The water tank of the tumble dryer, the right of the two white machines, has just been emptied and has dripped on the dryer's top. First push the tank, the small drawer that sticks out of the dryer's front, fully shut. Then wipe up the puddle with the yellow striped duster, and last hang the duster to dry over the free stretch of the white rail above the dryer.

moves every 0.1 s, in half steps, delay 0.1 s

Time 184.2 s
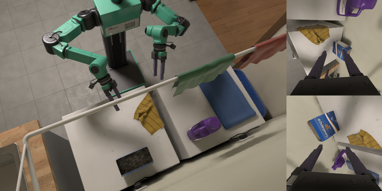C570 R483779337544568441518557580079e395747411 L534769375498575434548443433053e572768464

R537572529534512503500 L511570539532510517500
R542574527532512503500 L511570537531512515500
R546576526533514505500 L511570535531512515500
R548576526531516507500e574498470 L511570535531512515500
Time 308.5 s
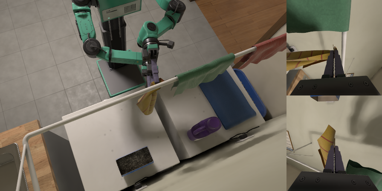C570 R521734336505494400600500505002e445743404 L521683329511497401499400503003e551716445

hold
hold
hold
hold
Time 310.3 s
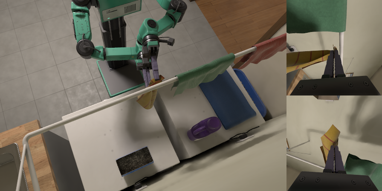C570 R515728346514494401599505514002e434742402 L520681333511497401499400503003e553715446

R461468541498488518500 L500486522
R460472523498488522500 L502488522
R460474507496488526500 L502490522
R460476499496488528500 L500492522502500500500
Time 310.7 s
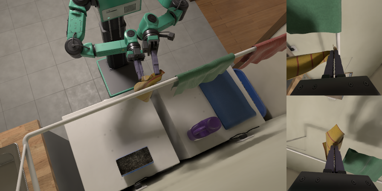C570 R507723351524496403595522523002e421739402 L521679337511497401499400503003e555715447

R459478495496488528500 L500494522502498500500e509488507
R461478495496488528500 L500492524502498500500e509490507
R461478495494488529500 L500492524
R461478495494490529500 L500492522502500502500
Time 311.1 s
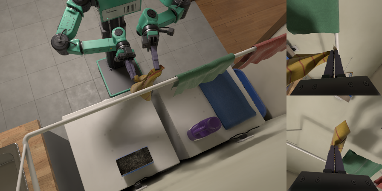C570 R498718350534499406585542530002e406733405 L520677341511498401499400502003e557713449

R463480495496490528500 L502492522
R463478495496488528500 L502492522
R465476495497488530500 L502494522502498500500
R468472497495490531500 L502494522502498502500
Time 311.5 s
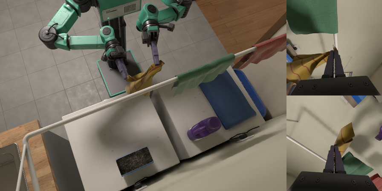C570 R490714348541505409571561535002e394727411 L521676345512500401500400500003e559713450

R472468498492492529500 L502496522502498502500
R476462496492494529500e477472516 L502498520504500502500
R481458494492494529500 L504500520506500501500
R486456495492494529500 L506502520506498503500
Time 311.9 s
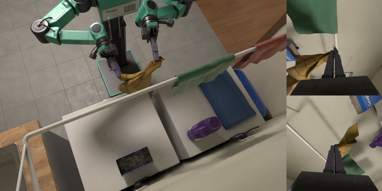C570 R484706346545509411554577535002e389722415 L521676349512503401501400497003e560712452

R486454495490496529500 L504502520506498503500
R484454495491496531500 L502502520506500503500
R484454495491496531500 L502502522506500501500
R484452495490496529500 L504502522506500501500
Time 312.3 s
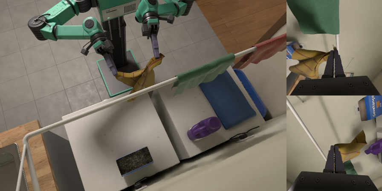C570 R481697344545514412534589531002e388718416 L521677353513508401503400493003e561711453

R486452495490496529500 L504500520506500503500
R486454495490496529500 L504502520506498503500
R486454495490496529500 L502502520506498501500
R486454495489494531500 L504500520506498501500
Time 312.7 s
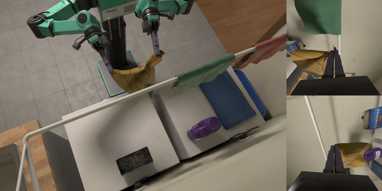C570 R477687342545518412513596526002e389713415 L521678356514513402505401488003e562710454

R484454495490494529500 L502500520506500503500
R486460497492496525500 L501500518504500504500
R492470501494498519500 L503500514504500502500
R496484502495500510500 L503500510
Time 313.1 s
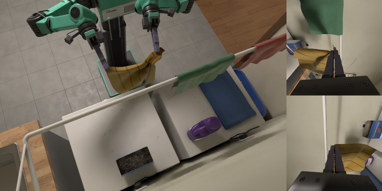C570 R474679341545521413494598520002e391710414 L522678359513517402507401484003e563709454

R500494502
hold
hold
hold
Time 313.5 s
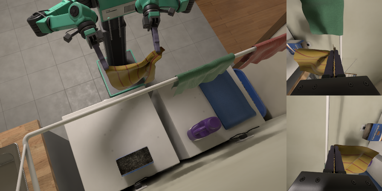C570 R474678341544520413492598519002e391710414 L522678359513517402507402484003e563709455

hold
hold
R502496506
hold
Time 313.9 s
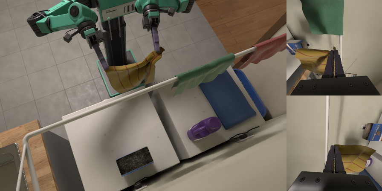C570 R474678341544520413492598519002e391710414 L522678360513517402507402484003e563709455

R500498504
hold
hold
hold
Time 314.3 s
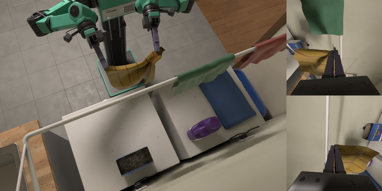C570 R474678341544520413492598519002e391710414 L522678359513517402507402484003e563709455

hold
hold
L502498504
hold
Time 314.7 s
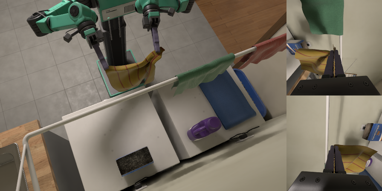C570 R474678341544520413492598519002e391710414 L522678360513517402507402484003e563709455

hold
hold
hold
hold
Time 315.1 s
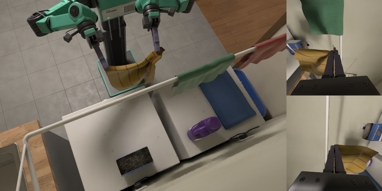C570 R474678341544520413492598519002e391710414 L522678359513517402507402484003e563709455

hold
hold
R499512508510500505500 L497516510510500505500
R495528514523500510500e502486502 L491536515523500510500
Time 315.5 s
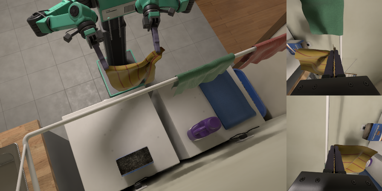C570 R474679341544524413491597522002e391709414 L521680360513520403508402481003e563709454

R492538519529498512500 L490550519531502513500
R490544519531500513500 L488556521533502515500
R490548519533500515500 L486560521536502517500e494498495
R492548519535500515500 L488560519536502517500e494498495
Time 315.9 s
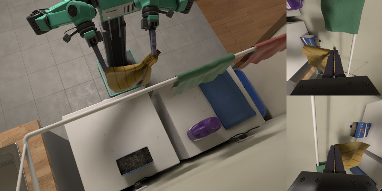C570 R472689344541547422482588543002e393706414 L519692363508544411519411458003e562709453

R493548517535500515500 L488558521536502517500e491500493
R493550517533500515500 L488558521536502517500e489502491
R491552517533500515500 L489558517535502515500
R491552517533500515500 L491558515535502515500
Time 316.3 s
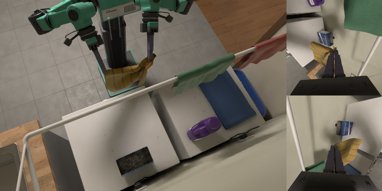C570 R470700347534570437473572564002e396704412 L516705367500567425528428436002e560710452

R491552515533500515500 L493558515534502517500
R491554515533500515500 L493560515534502517500
R493556515533500513500 L495558514533502515500
R493556515533500513500 L495558514531500515500
